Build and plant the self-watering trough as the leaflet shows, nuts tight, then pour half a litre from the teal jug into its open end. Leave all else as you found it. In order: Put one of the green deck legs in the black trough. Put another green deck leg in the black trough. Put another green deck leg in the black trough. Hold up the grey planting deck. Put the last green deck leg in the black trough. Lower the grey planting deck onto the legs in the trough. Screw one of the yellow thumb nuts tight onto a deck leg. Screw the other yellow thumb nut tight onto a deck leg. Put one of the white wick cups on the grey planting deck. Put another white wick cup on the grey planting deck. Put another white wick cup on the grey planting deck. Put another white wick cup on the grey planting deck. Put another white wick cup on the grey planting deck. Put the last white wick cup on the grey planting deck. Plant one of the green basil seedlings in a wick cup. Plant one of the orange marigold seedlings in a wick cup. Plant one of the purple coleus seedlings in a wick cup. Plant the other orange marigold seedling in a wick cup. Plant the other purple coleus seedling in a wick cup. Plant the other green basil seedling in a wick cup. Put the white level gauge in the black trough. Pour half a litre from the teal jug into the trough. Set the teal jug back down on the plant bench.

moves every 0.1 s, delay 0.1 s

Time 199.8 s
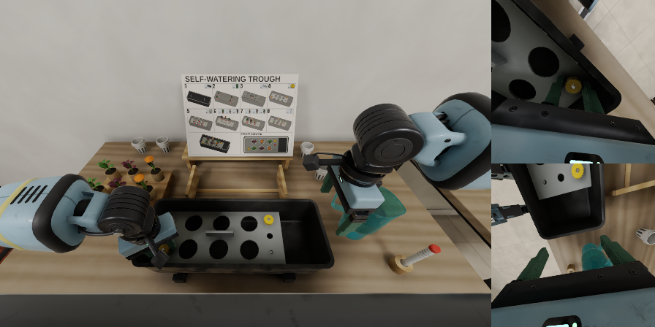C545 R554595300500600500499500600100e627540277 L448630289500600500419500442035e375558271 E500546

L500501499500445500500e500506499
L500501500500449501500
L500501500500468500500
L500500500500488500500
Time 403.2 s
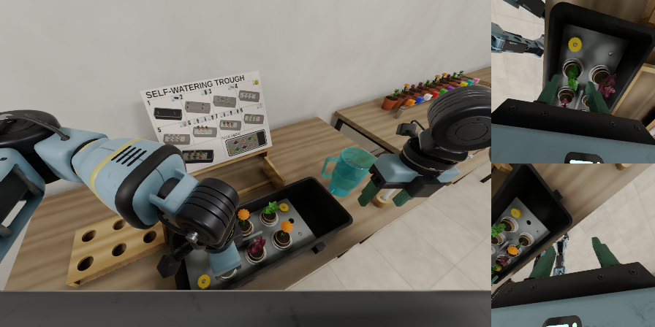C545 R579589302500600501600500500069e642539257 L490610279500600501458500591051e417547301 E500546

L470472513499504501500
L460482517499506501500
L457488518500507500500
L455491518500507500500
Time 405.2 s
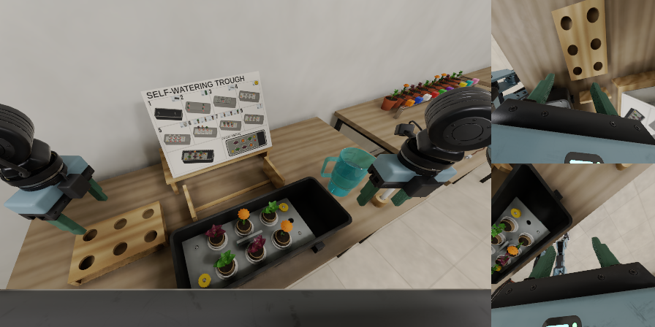C545 R579589302500600501600500500069e641539257 L417592295500600500501500600069e360543244 E500546

hold
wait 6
R508500505e503507499 Le499506502
R518500511500501500496
R526502516
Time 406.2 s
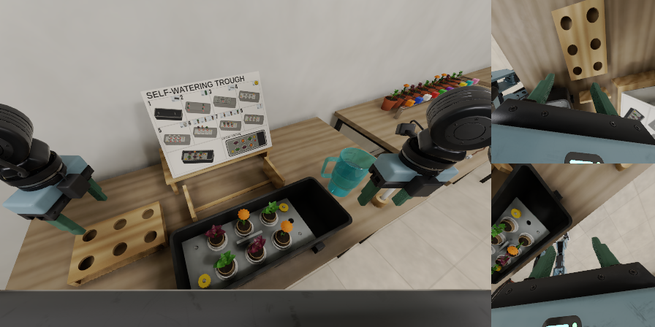C545 R580588302500600501600500500069e642539256 L418591294500600500501500600069e360543244 E500546

R531498521501501500497
R537504523
R541503526500501500497
R543502527500502500500
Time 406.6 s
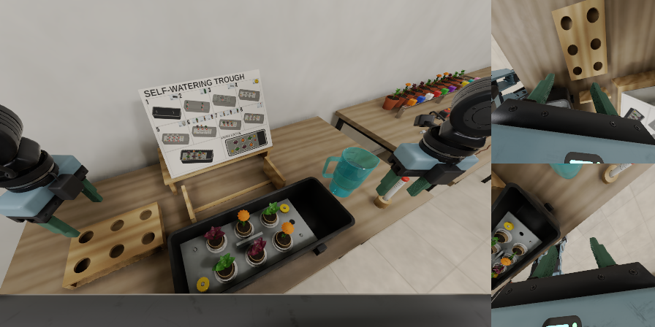C545 R593588309500600500600500499062e644540251 L418589293500600500501500600069e360542242 E500546

R543502526500502499496
R542503527e498498504
R541504529500501499496
R539508531
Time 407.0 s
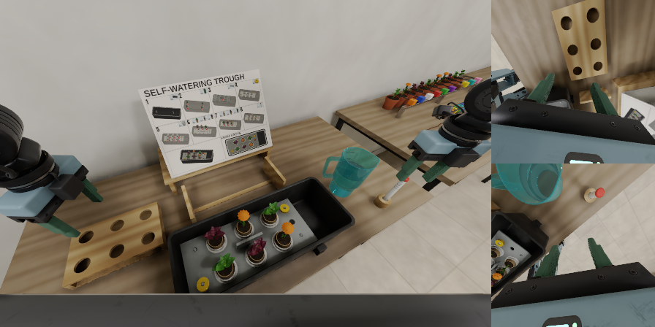C545 R611589321500600500600500497055e644541251 L418590293500600500501500600069e360542243 E500546

R535513531500501500497
R529516528
R523518523
R514521514
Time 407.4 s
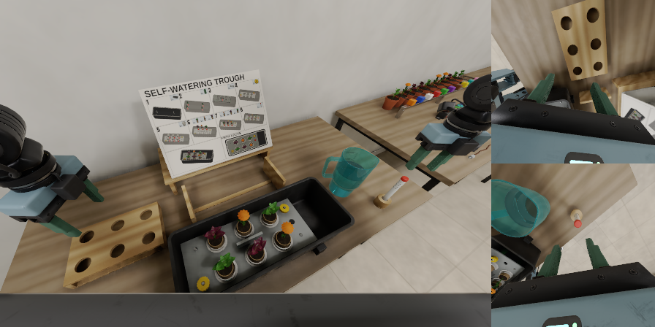C545 R626594333499600499600501495048e641542258 L418590293500600500501500600069e360542243 E500546

R506522507501500499497
R502520503
R500516501
R499509501
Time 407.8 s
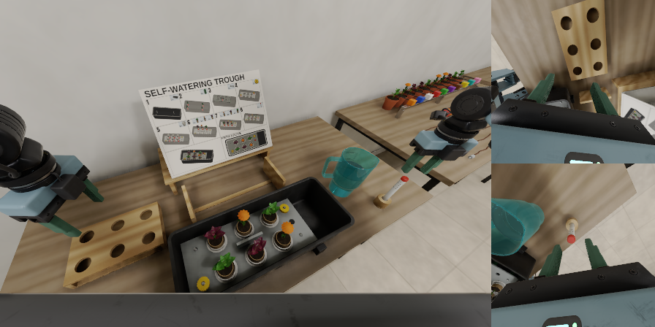C545 R631603337500600500600500495045e639545261 L418590293500600500501500600069e360542243 E500546

hold
R499500500
hold
hold
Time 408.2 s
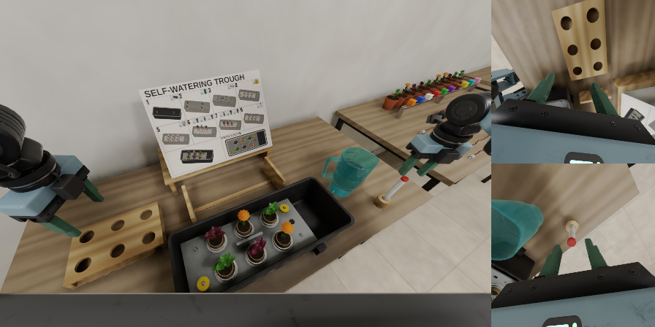C545 R630605338500600500600500495045e639545261 L418590293500600500501500600069e360542243 E500546

hold
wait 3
R499509500500499500494
R498517500500499500489
R498521499e499503502
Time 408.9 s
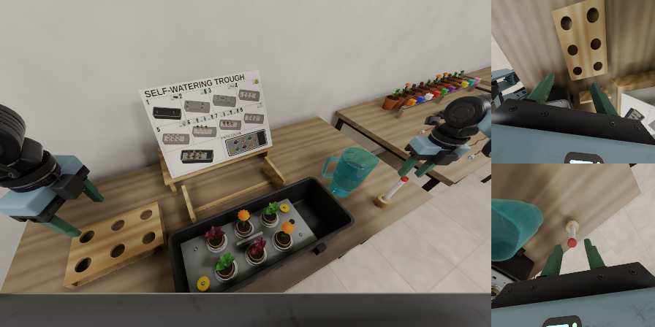C545 R630607338500600500600500496035e639546261 L418590293500600500501500600069e360542243 E500546

R499519500
R500515500
R500512499
R500506500
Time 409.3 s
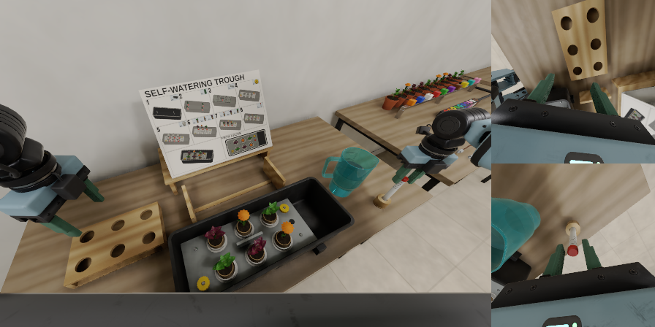C545 R630615338500600500600500496034e639548262 L418590294500600500501500600069e360542243 E500546

R500502500500500500503
hold
R500500500500500500495
hold
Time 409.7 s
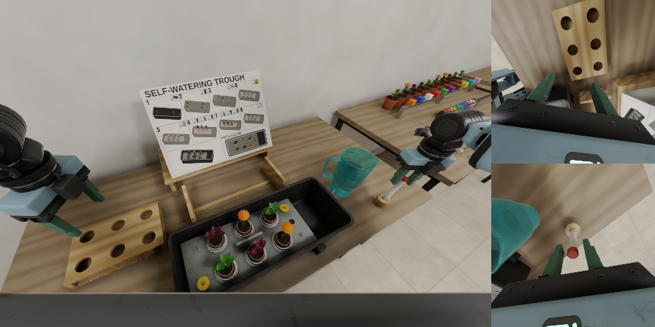C545 R630616338500600500600500496037e639548262 L418590294500600500501500600069e360542243 E500546

hold
R500499500500500500493
hold
R500500500500500500493
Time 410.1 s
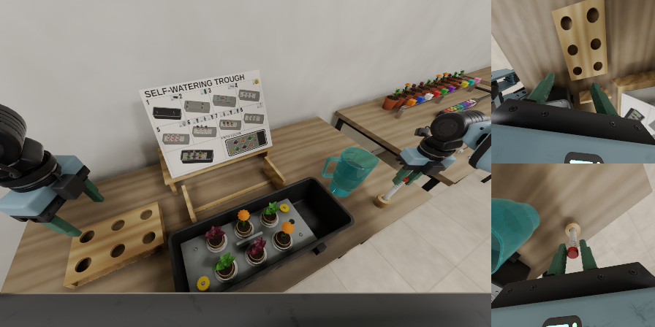C545 R630616338500600500600500496025e639548262 L418590294500600500501500600069e360542243 E500546

hold
R500500500500500500493
hold
R500500500500500500493
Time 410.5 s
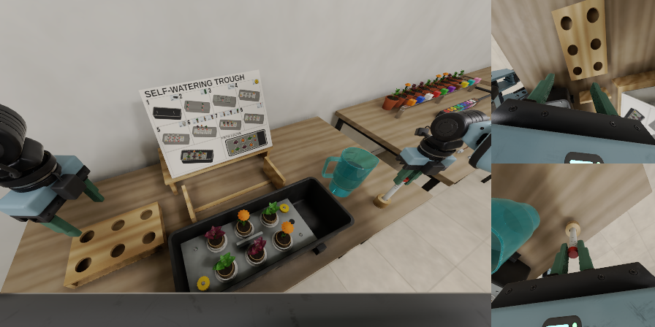C545 R630616338500600500600500496018e639548262 L418590294500600500501500600069e360542243 E500546

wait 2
R500496500
R500491500
R500486500
R500483500
R500482500
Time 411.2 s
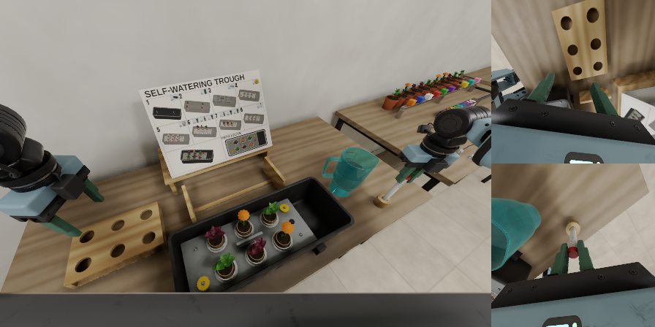C545 R630612338500600500600500496018e639547262 L418590294500600500501500600069e360542243 E500546

R500481500
R499482500
R499484500
R500487500
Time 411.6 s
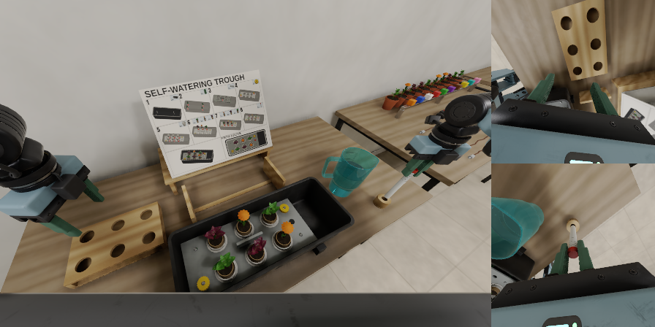C545 R630605337500600500600500496018e639545261 L418590294500600500501500600069e360542243 E500546

R500490500
R500494500
hold
hold
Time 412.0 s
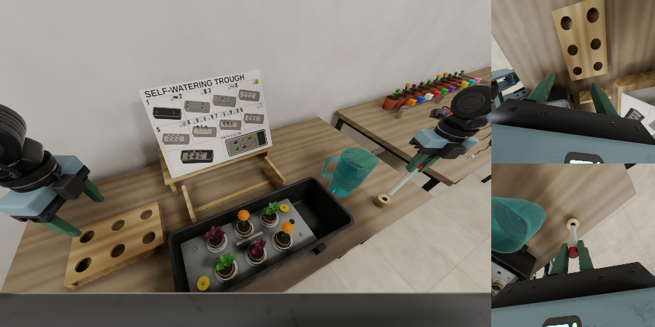C545 R629600337500600500600500496018e639544261 L418590294500600500501500600069e360542243 E500546

hold
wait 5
R499491497
R496481493500499500500
R490474488500498500500e504490491
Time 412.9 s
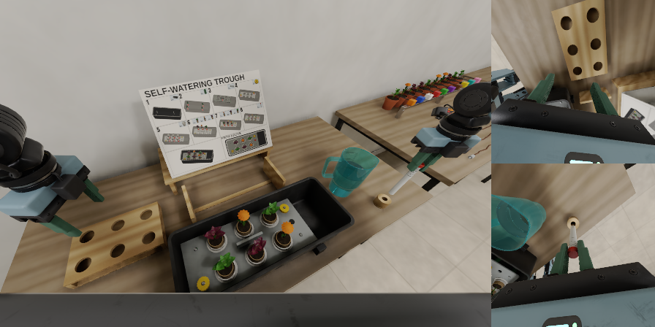C545 R629597337500600500600500496018e640544260 L418590293500600500501500600069e360542243 E500546

R483473484499497500500 L499500500
R472477482500494500500
R462484480500492500500
R457488478499491500500
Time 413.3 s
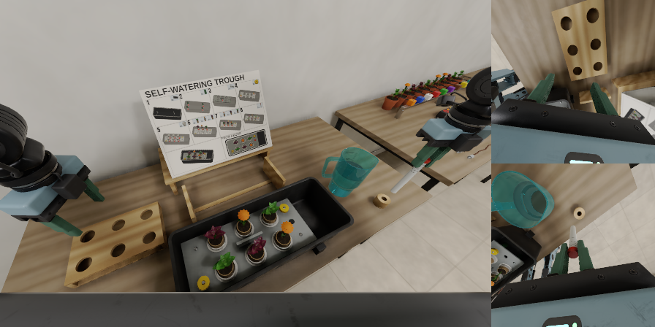C545 R620588330500600501600500503018e641541257 L417590294500600500501500600069e360542243 E500546

R454489477499491501500
R453490478499491501500e499494502
R453490480500490501500
R451492485500490500500
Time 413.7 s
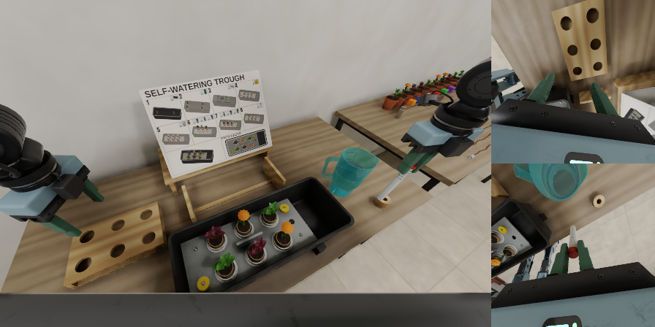C545 R600583320500600500599500517018e642539255 L417590293500600500501500600069e360542243 E500546

R449494490500491500500
R448498492499491500500
R448500493499491501500e482492527
R448501495500491501500
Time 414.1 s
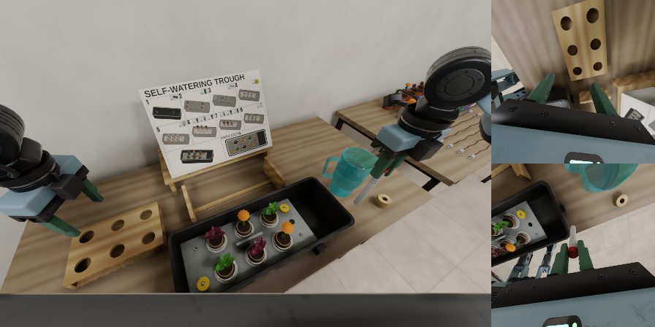C545 R579580315501600500595499530018e637536264 L417590293500600500501500600069e360542243 E500546

R448500496500491501500
R447501495500491501500
R447500495500491500500e468491531
R450503495500491500500 Le500503501
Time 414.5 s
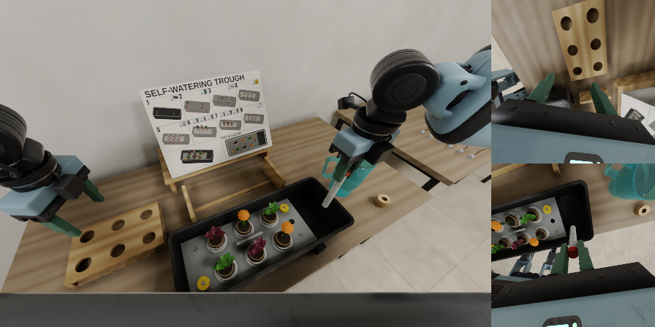C545 R556581313500600500590500543018e627534277 L417590294499600500501500600069e360542243 E500546

R456508496500492500500e470497525 L500500500
R469520496500494501500
R481525498501496501500
R493534498
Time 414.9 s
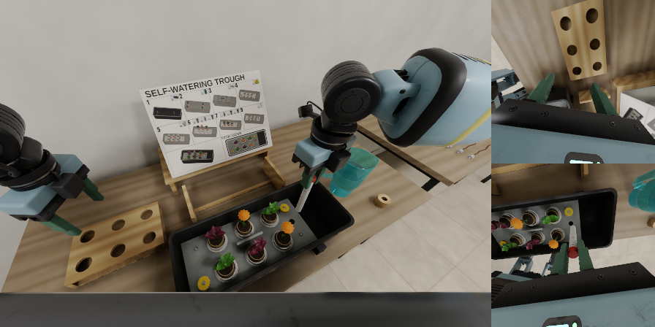C545 R540586312500600500585500552018e614533288 L418590294500600500501500600069e360542243 E500546

R498527500
R500520501
R500515500
R500508500
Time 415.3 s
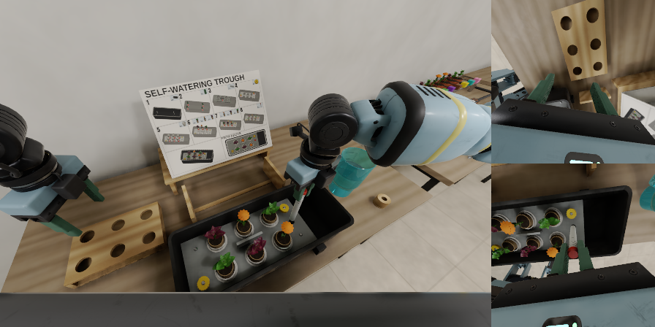C545 R538597312500600500585500553018e612539290 L417590294500600500501500600069e360542243 E500546

hold
R500500500
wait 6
R501501500
R501502500
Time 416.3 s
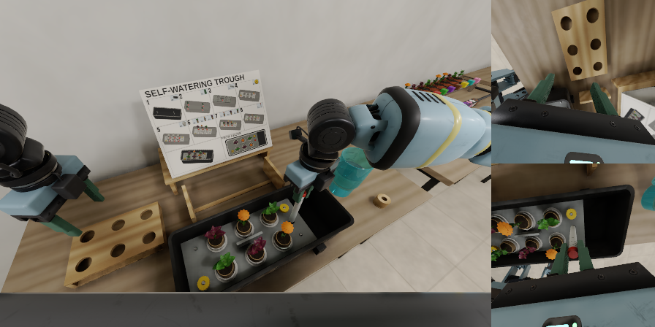C545 R538599312500600500585500553018e612540290 L417590294500600500501500600069e360542243 E500546

R501503500
R501503500
hold
hold
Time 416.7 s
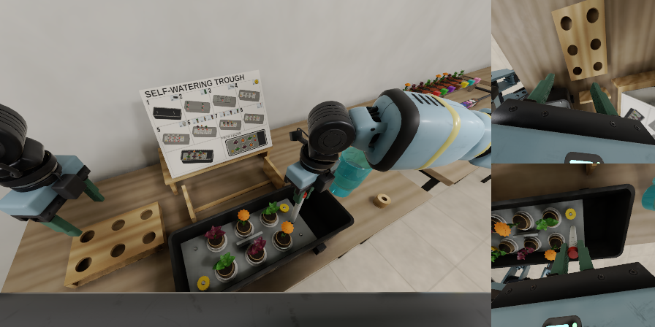C545 R539600312500600500585500553018e613541290 L417590294500600500501500600069e360542243 E500546

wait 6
R500501499
hold
R500502499
R499502500
R499502500
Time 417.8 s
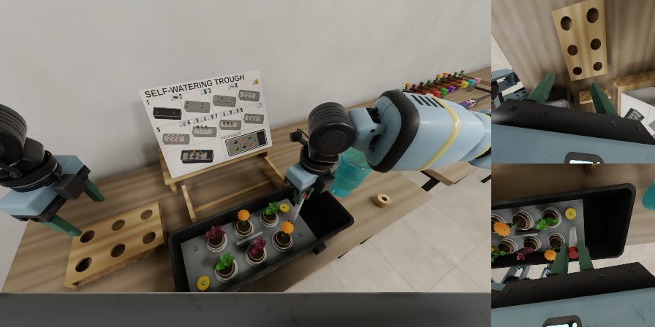C545 R539600311500600500585500553018e613541290 L417590294500600500501500600069e360542243 E500546

R500502500
R501503500
hold
R500501499
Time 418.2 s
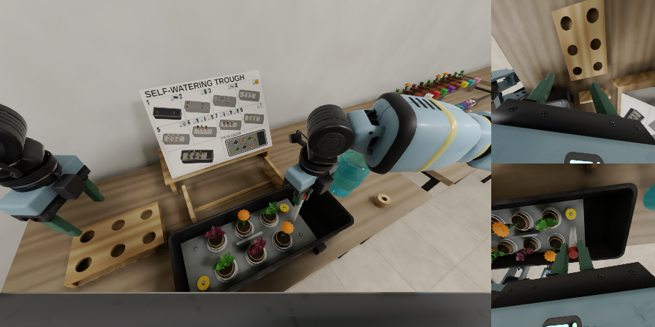C545 R539601311500600500585500553018e613542290 L417590294500600500501500600069e360542243 E500546

hold
R500500500
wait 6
R500505500
R500510500e499502501
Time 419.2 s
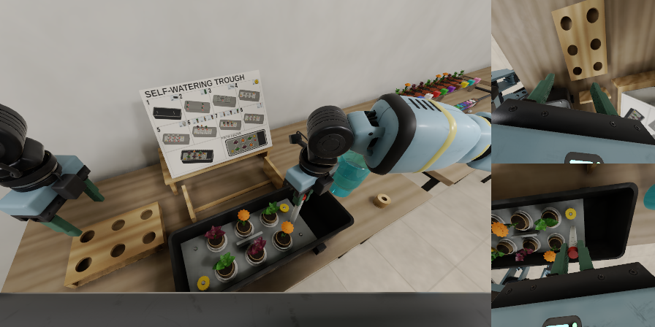C545 R539602311500600500585500553018e613542290 L417590294500600500501500600069e360542243 E500546

R500514500
R500513500
R500513500
R500514500
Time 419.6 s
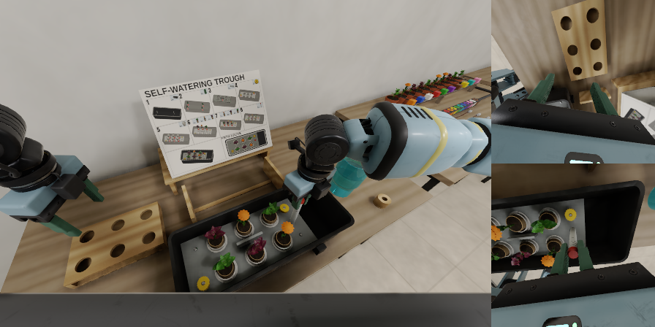C545 R539606311500600500585500553018e613543290 L417590294500600500501500600069e360542243 E500546

R500514500
R499513499
R499511500
R500509500
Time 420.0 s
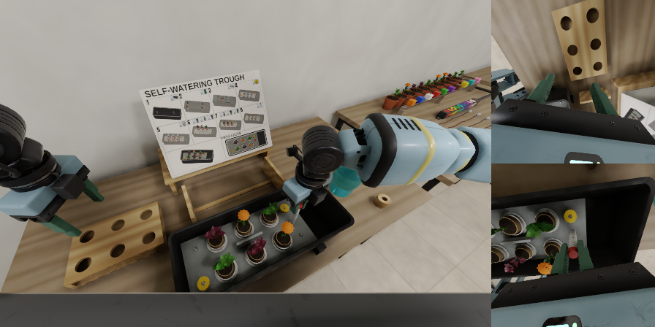C545 R539612311500600500585500553018e612547290 L417590294500600500501500600069e360542243 E500546

R500505500
hold
hold
R500501500500500500520
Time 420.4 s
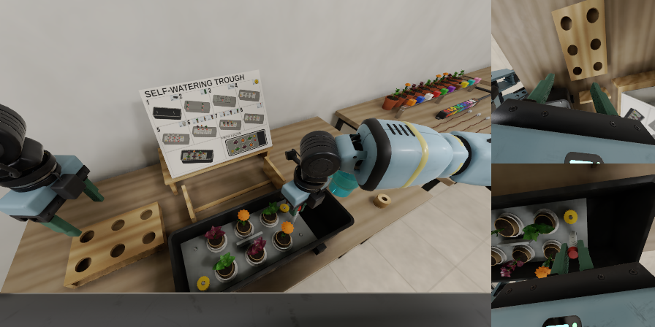C545 R539615311500600500585500553018e612548291 L417590294500600500501500600069e360542243 E500546

hold
hold
hold
hold
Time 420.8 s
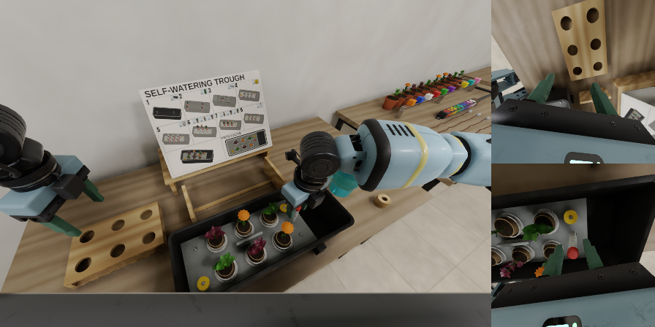C545 R539615311500600500585500553038e612548291 L417590294500600500501500600069e360542243 E500546

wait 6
R501490500500500500504
R501480501500500500510
R500471501e501482499
R500467500500500500505
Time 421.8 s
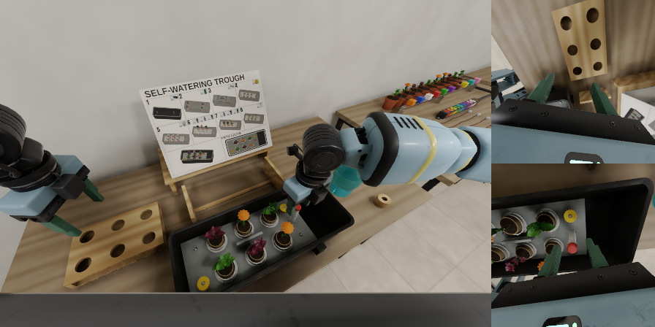C545 R539611311500600500585500553048e613546290 L417590294500600500501500600069e360542243 E500546

R500468500
R499474499
R499480500
R500485500
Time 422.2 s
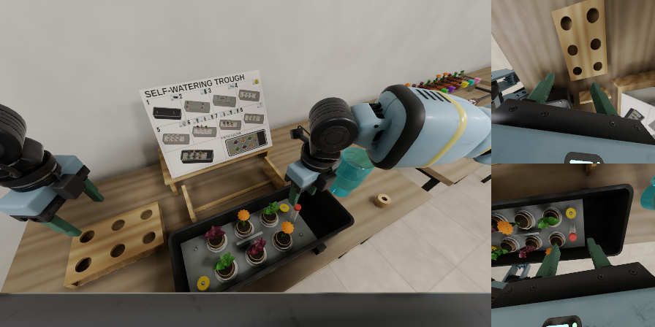C545 R539598311500600500585500553053e613539290 L417590294500600500501500600069e360542243 E500546

R500491501
R500497500500500500505
hold
hold
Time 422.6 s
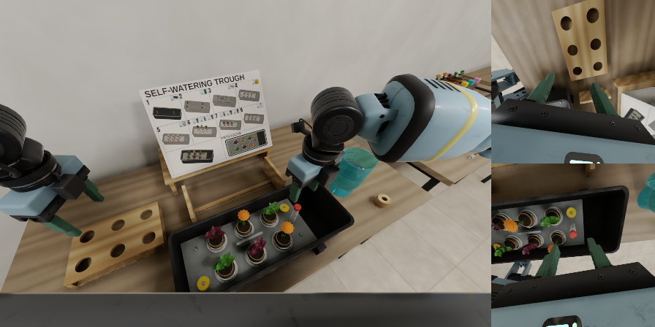C545 R539594311500600500585500553058e613537289 L417590294500600500501500600069e360542243 E500546

R500500500500500500497
hold
hold
hold
B498497503
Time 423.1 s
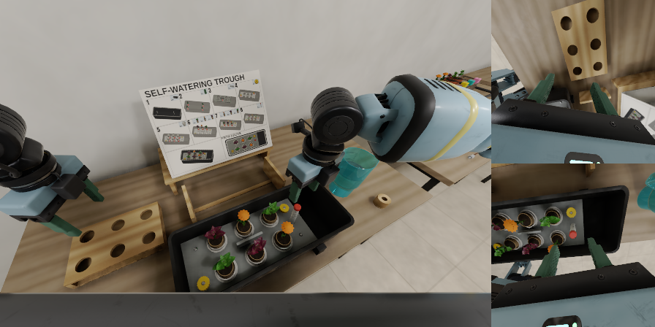C545 R539594311500600500585500553055e613537289 L417590294500600500501500600069e360542243 E500546

B495493508
B492488515
B489484521
B485480526
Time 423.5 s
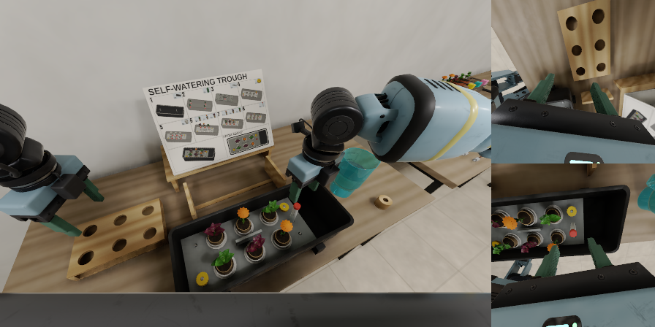C545 R539594311500600500585500553055e613537289 L418590294500600500501500600069e360542245 E500546

B482476531
B480472536
B478468540
B476465543
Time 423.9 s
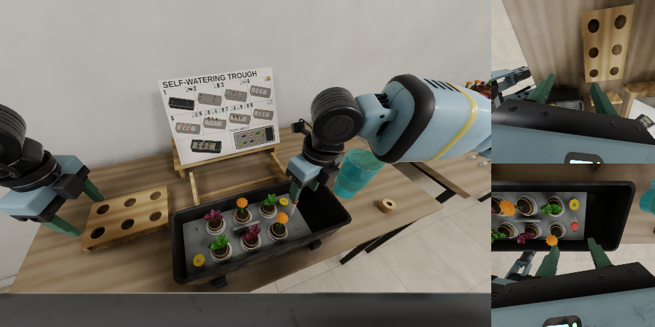C545 R539593311500600500585500553055e613537289 L418590294500600500501500600069e359542246 E500546

B475464545
B474462547
B474461549
B474461550
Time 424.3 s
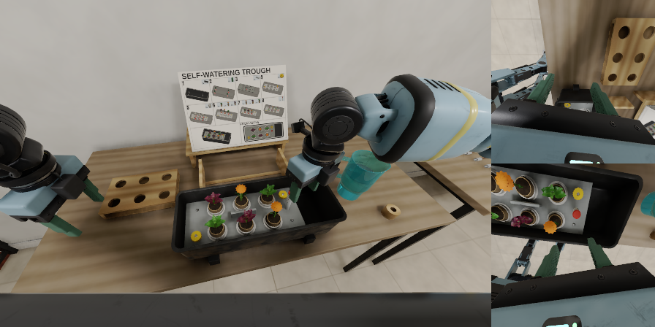C545 R539594311500600500585500553055e612537289 L418590294500600500501500600069e359542247 E500546

B474461549
B474462547
B475464545
B476466543
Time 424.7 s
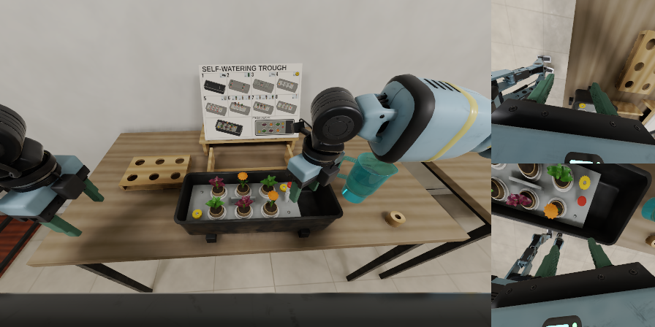C545 R539594311500600500585500553055e612537289 L417590294500600500501500600069e359542247 E500546

B478468540
B480472536
B483476531
B486480526
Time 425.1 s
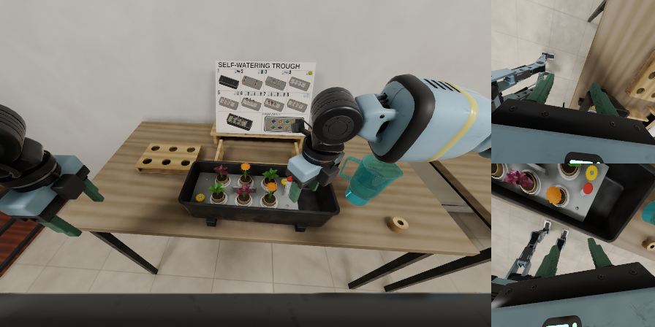C545 R539594311500600500585500553055e612537290 L417590294500600500501500600069e360542243 E500546

B489484521
B491488515
B495493509
hold
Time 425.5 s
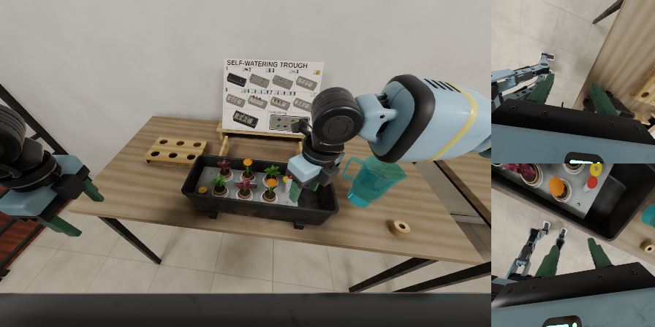C545 R539594311500600500585500553055e612537290 L417590294500600500501500600069e359542244 E500546

hold
hold
E488499
E462495
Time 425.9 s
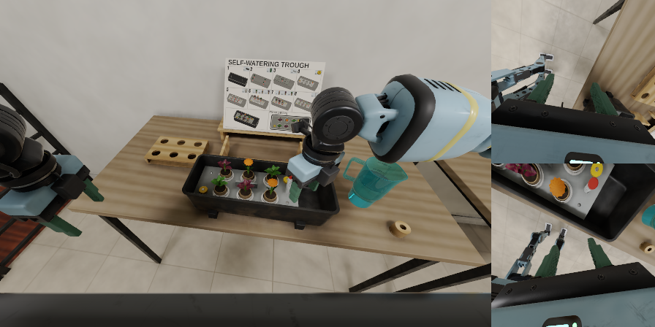C545 R539594311500600500585500553055e613537289 L417590293500600500501500600069e360542242 E500546

E429490
E404486
E398485
E412487
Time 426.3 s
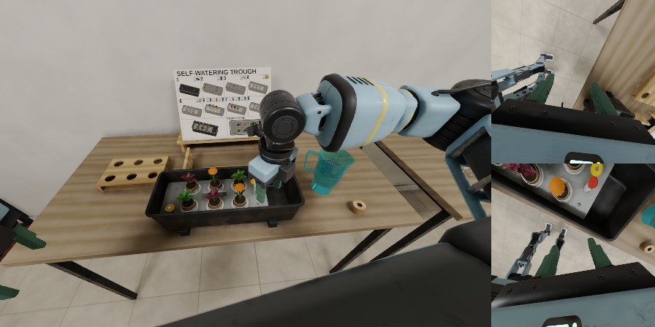C542 R513595317500600500566500575055e590538318 L402591265500600500472500596069e362543200 E483543

E443492
hold
hold
hold
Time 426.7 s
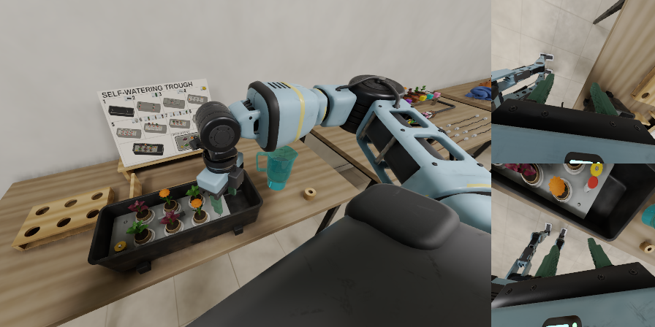C540 R490595316500600500545500589055e564539336 L395592239499600500449500586069e372544165 E469541

hold
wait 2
R507500503499497497504
R515499507498494494509
R522498511497492492500
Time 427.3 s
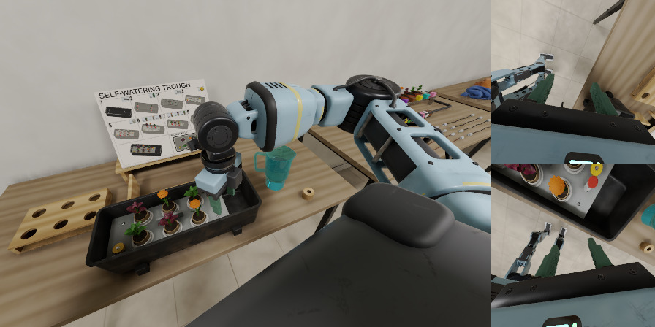C540 R490595317501600500543500590057e564539337 L395592238500600500449500586069e373544165 E468541

R527498512497490490506
R530499514496488488500
R530498515496487487506
R529499515497487487500e506496499
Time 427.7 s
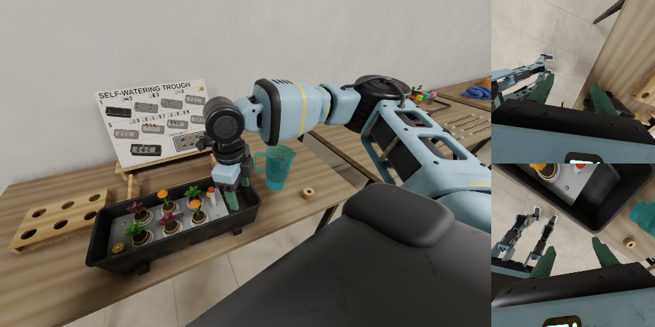C540 R501595322516599496529499596070e568539336 L395592238499600500449500586069e373544165 E468541

R527499514498486488503e504490498
R523501513500485489500e501486498
R518501512502485490500e498484498
R515503511502484491500e496485498
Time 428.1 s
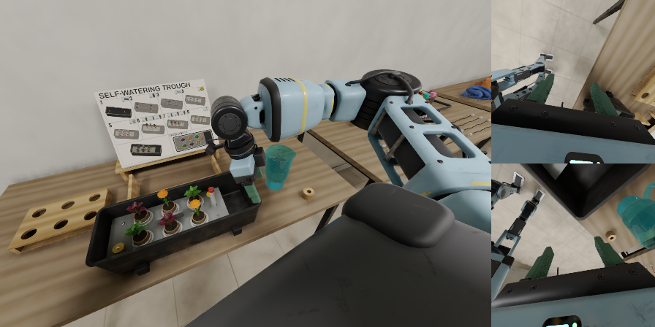C540 R513594328533594498509499600079e571536336 L395592238499600500449500586069e373544165 E468541

R515503512503484491505e497485497
R515503513503484491500e497485497
R515502512503484492503e498485497
R515504511502484492500
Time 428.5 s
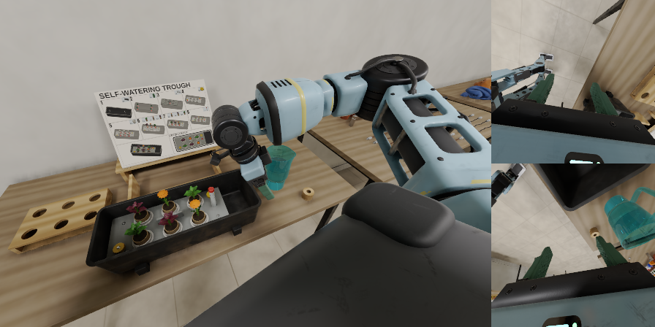C540 R519596334545589511484495599084e569529335 L395592238499600500449500586069e373544165 E468541

R514503512502484491503
R513502512503484491500
R513503512503483492500
R512503512503483492500e503497499
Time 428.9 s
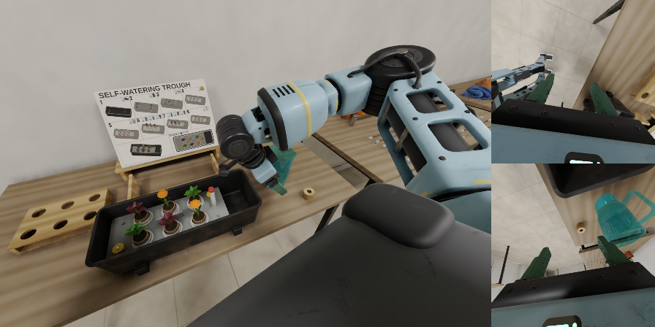C540 R526597338551582526461496592090e570527334 L395592238499600500449500586069e373544164 E468541

R512503512503484491505
R511503512503484492500
R511504513504484492503
R510506513506484493500
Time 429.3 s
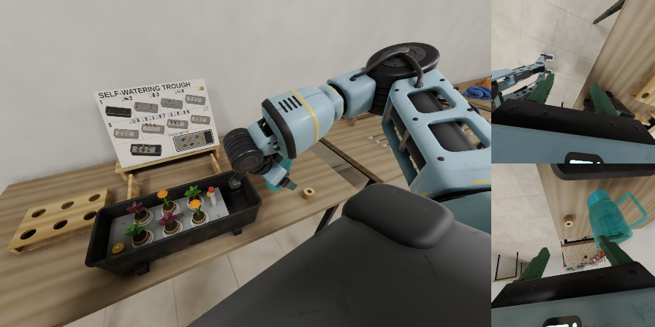C540 R531598343552574542439498579095e572526333 L395592238500600500449500586069e373544164 E468541

R507507513507484495500
R505508513508484496500
R504509513509485496504
R504510513509485496500
